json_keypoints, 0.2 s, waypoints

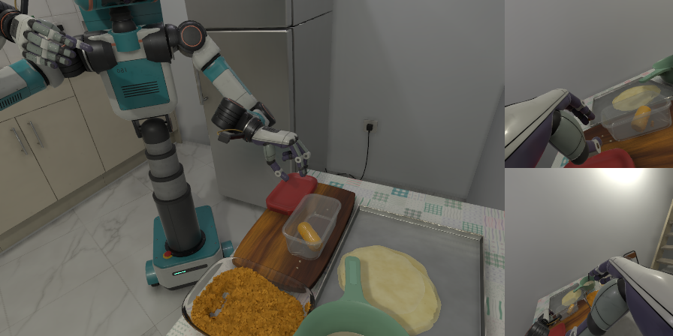R 435 -55 444, 11 86 -51, 99 -2 17, 93, tips 15 -10 122, 21 103 119, 4 105 123, -13 105 119, -28 101 98. L 573 352 119, 42 23 -88, -45 -79 -42, 31, tips 15 -24 122, 24 -70 123, 6 -70 123, -9 -32 78, -18 -32 70. Camera 1182 128 538, -84 17 -52, 25 96 -9
{"right": {"points": [422.3, -157.9, 504.8, 379.3, -53.9, 434.6, 490.8, -56.6, 453.4], "thumb": [14.8, -9.7, 122.0], "index": [21.3, 103.4, 119.1], "middle": [3.9, 105.1, 122.9], "ring": [-12.6, 105.4, 119.5], "little": [-28.4, 101.5, 98.4]}, "left": {"points": [522.4, 324.0, 224.4, 561.0, 331.7, 108.1, 584.2, 372.0, 129.8], "thumb": [14.9, -24.1, 121.6], "index": [23.8, -70.4, 122.9], "middle": [6.5, -70.5, 123.1], "ring": [-8.7, -31.7, 78.0], "little": [-18.4, -32.2, 70.2]}}

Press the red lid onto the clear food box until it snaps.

{"right": {"points": [421.5, -157.8, 504.8, 379.0, -53.6, 434.4, 490.4, -56.7, 453.5]}, "left": {"points": [450.3, 315.9, 206.2, 498.6, 340.8, 96.1, 527.6, 369.9, 127.5], "thumb": [15.0, -23.3, 121.3], "index": [23.8, -70.2, 122.9], "middle": [6.5, -70.4, 123.2], "ring": [-8.7, -31.4, 77.2], "little": [-17.3, -32.6, 70.4]}}
